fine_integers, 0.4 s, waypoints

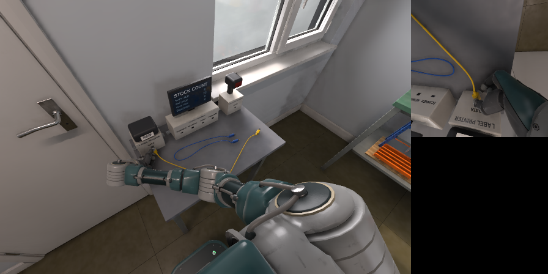R 588 -61 41, 71 -69 -16, -11 11 -99, 1, tips 15 35 124, 16 58 125, 6 45 62, -10 43 56, -22 42 51. Base. Head -33 52. Camera 117 -42 673, 52 -34 -79, -55 -84 0
58761,-6100,4143,-8064,19021,-16231,106,1540,3542,12365,1585,5822,12527,648,4476,6227,-1002,4292,5585,-2196,4192,5102,0,0,0,-5766,9058

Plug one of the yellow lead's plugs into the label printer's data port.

58926,-6247,4481,-8004,19023,-16271,14,1713,4709,11975,1776,4665,12113,644,4475,6213,-1031,4232,5604,-2160,4197,5114,-5,-11,0,-5764,9059
